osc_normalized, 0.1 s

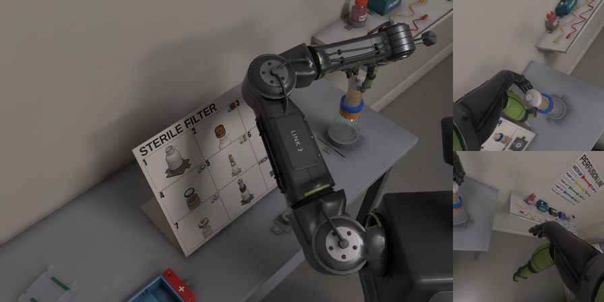R 520 -246 1111, 0 1 -100, 97 25 0, 96, tips 15 -12 123, 21 106 124, 4 106 125, -13 107 122, -28 104 102. L 534 52 1025, 1 0 -100, -97 -25 -1, 41, tips 15 -18 124, 24 -75 125, 6 -74 125, -10 -43 56, -22 -41 51. Base. Camera -332 417 1792, 64 -2 -76, -4 -100 0

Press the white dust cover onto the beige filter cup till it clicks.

[0.000, 0.000, 0.000, 0.000, 0.000, 0.000, -1.00, 0.000, 0.000, 0.000, 0.000, 0.000, 0.000, 0.000, 0.000, 0.000, 0.000, 0.000, 0.000, 0.000, 0.000, 0.000, 0.000, 0.000, 0.000, 0.000, 0.000, 0.000, 0.46, -0.001, 0.024, 0.005, 0.000, -0.013, 0.001, 0.000, -0.007, 0.001, 0.000, 0.000, 0.000, 0.000, 0.000, 0.000, 0.000, 0.000, 0.000]
